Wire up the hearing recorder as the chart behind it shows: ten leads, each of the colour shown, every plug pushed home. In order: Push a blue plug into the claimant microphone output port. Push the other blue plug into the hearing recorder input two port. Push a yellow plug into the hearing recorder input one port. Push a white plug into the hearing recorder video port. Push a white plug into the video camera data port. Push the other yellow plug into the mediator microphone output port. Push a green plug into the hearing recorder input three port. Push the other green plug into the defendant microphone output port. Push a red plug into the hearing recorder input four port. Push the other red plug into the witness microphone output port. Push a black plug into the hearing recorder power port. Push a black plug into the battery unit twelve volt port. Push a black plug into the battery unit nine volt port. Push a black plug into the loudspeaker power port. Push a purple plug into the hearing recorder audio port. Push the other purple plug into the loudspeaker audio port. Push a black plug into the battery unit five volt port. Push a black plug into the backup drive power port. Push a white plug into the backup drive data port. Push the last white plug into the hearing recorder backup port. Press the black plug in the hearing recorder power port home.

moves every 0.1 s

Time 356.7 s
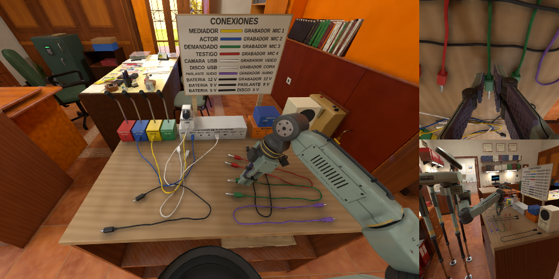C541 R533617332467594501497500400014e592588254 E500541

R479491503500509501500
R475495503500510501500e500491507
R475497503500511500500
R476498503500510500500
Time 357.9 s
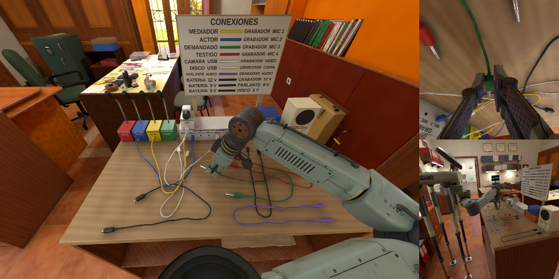C541 R505614338471594516451500413014e590575269 E500541

R488496512501513500500e495484511
R491496513501514501500
R492496513500514501500
R492495514500514500500
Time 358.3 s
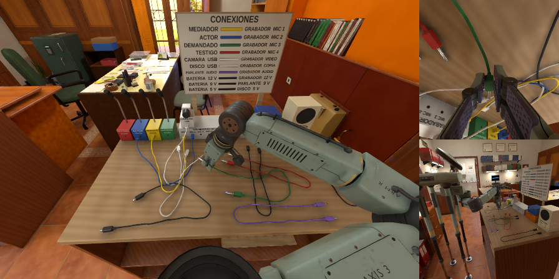C541 R501610344474594522435500424014e587568274 E500541

R492497514500514500500
R492497514501514500500
R492496514500514500500
R491496514500514500500e491482515
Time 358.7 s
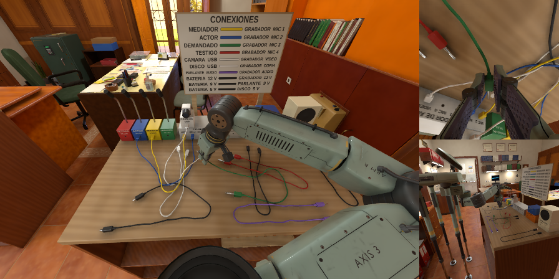C541 R498609350479594527421500439014e584562280 E500541

R492496514500513500500
R492496514501513500500
R493497514501514500500
R492497513500514500500
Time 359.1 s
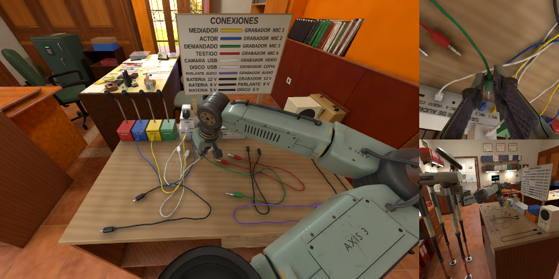C541 R495608356485594531410500456014e580556286 E500541

R492496514500514500500
R493498516500514500500
R495500518500513500500e489497518
R497502519500512500500e491507520
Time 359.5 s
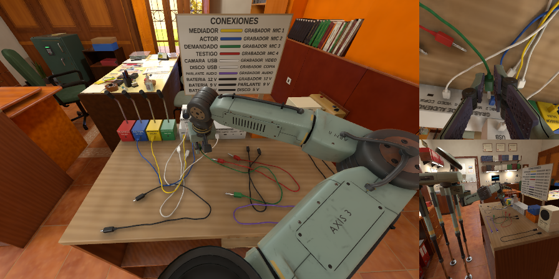C541 R492608362491594533403500474014e575552294 E500541

R498504520500512500500
R499506520500511500500
R500506520500510500500
R501507519500509500500
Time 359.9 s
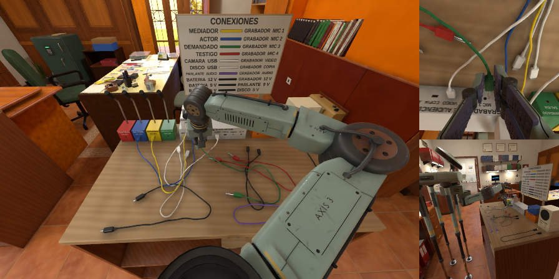C541 R492611371496594533401500490014e570554301 E500541

R500508518501507500500
R499510516501504500500
R499510513500502500500
R500510510
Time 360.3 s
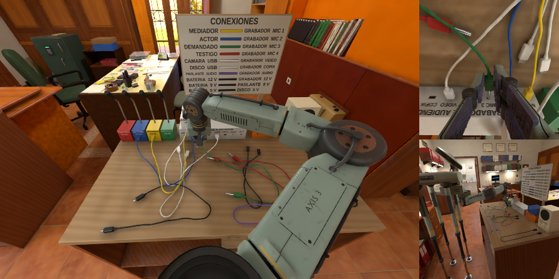C541 R491615377498594533400500495014e567556305 E500541

R500508507
R499506505
R499503503
hold
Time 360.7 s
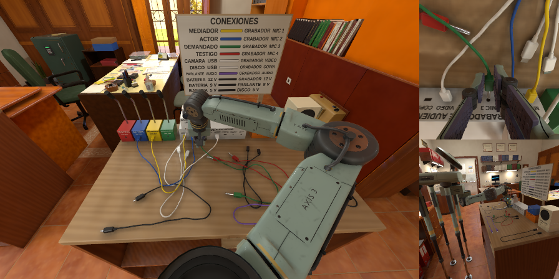C541 R491617379498594533400500495014e567558307 E500541

hold
R500500500
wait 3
R500499501
R500499501500501500500
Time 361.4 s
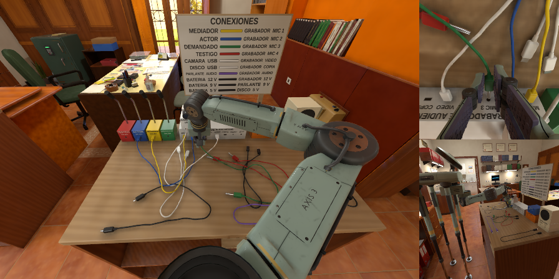C541 R491617379498594533400500495014e567558307 E500541

R500499502
R500499503
R500499504
R500500504
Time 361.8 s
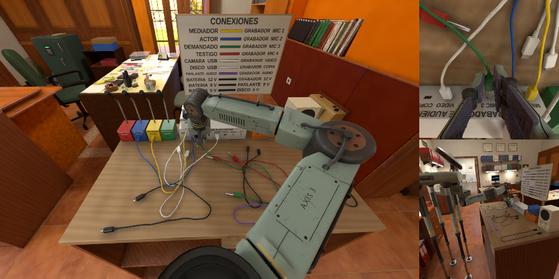C541 R491616380498594533400500496014e566558308 E500541

R500500503
R499500503e497496501
R499500503
R499499502501500500500
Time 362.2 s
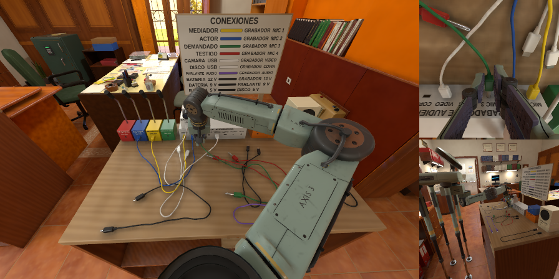C541 R491616382499594533400500496014e565557308 E500541

hold
hold
hold
R500499501
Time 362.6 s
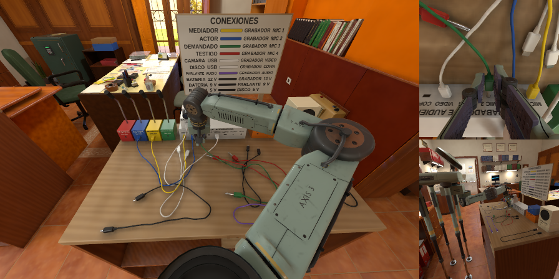C541 R491616382499594533400500496014e565557308 E500541

R500499503
R501499505
R501500507
R501501508
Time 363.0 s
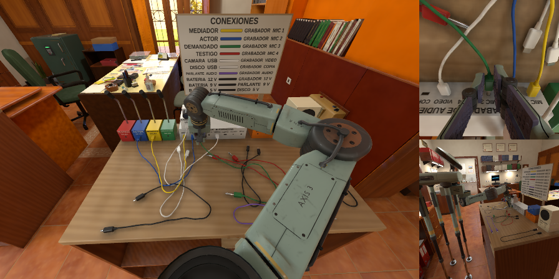C541 R491616383498594533400500496014e565557309 E500541

R500501510
R500501511
R500501510
R501501511
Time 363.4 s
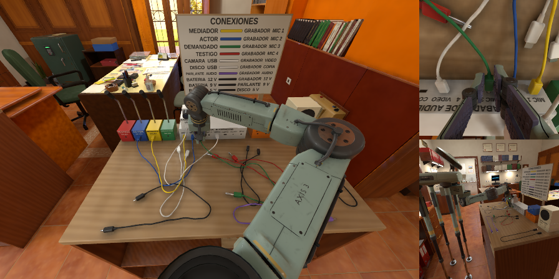C541 R491616386499595532400500496014e563558311 E500541

R501501511
R500500510
R500500508
R500500507
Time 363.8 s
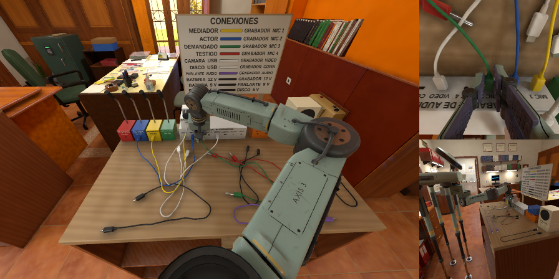C541 R491616388499595532400500496014e562558312 E500541

hold
R501500506
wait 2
R501500505
R501500504
R501500502
